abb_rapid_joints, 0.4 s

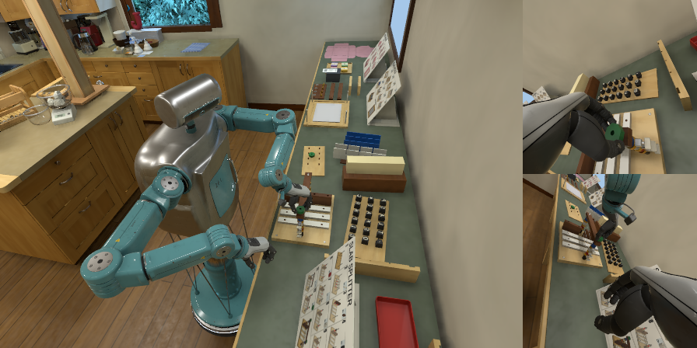R joints 62 95 -59 132 96 -50 -9, 358 -309 1075, 0 0 -100, 71 70 0, 33, tips 15 23 124, 22 70 125, 4 71 125. L joints 98 -3 -100 92 66 -105 131, 446 -27 1040, -1 0 -100, -79 -61 1, 27, tips 16 -26 124, 22 -68 125, 4 -67 125. Torso joints 369. Base. Camera 582 -832 1893, -25 73 -63, 96 25 -9
T_ROB_R: MoveAbsJ [62.5,94.8,-59.0,132.1,96.4,-50.5,-8.6], vmax, fine, tool0;
T_ROB_R: g_MoveTo 32.8;
T_ROB_R: Set_thumb [14.9,22.8,124.3];
T_ROB_R: Set_index [21.5,70.4,125.1];
T_ROB_R: Set_middle [4.1,70.8,125.1];
T_ROB_L: MoveAbsJ [98.2,-2.8,-99.5,92.3,66.0,-105.0,130.6], vmax, fine, tool0;
T_ROB_L: g_MoveTo 27.2;
T_ROB_L: Set_thumb [15.5,-25.6,124.0];
T_ROB_L: Set_index [21.6,-68.2,125.2];
T_ROB_L: Set_middle [4.0,-67.4,125.2];
Set_torso [368.5];
Set_base [0.0,0.0,0.0];

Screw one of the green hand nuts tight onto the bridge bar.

T_ROB_R: MoveAbsJ [62.3,94.8,-59.2,132.0,96.2,-50.2,-8.8], vmax, fine, tool0;
T_ROB_R: g_MoveTo 32.5;
T_ROB_R: Set_thumb [14.7,23.0,123.9];
T_ROB_R: Set_index [21.6,69.6,125.6];
T_ROB_R: Set_middle [3.9,70.7,124.7];
T_ROB_L: MoveAbsJ [99.2,3.2,-100.6,101.6,59.8,-95.7,116.7], vmax, fine, tool0;
T_ROB_L: g_MoveTo 12.4;
T_ROB_L: Set_thumb [16.5,-37.7,121.0];
T_ROB_L: Set_index [20.8,-60.2,123.3];
T_ROB_L: Set_middle [4.1,-63.4,124.2];
Set_torso [369.9];
